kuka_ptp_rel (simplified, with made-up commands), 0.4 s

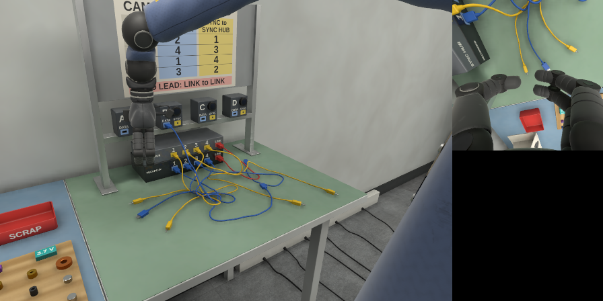R joints 108 3 -123 80 -57 24 4, 850 116 938, 0 6 -100, -96 27 2, 22, tips 0 -23 159, 15 21 160, -15 21 160. Torso joints 704. Base. Camera 63 336 1296, 78 -50 -38, -53 -85 2

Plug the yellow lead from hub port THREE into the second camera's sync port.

PTP_REL {A1 -3.47, A2 -4.31, A3 -4.51, A4 -5.39, A5 4.69, A6 1.39, A7 -16.39}
GRIP(21.7)
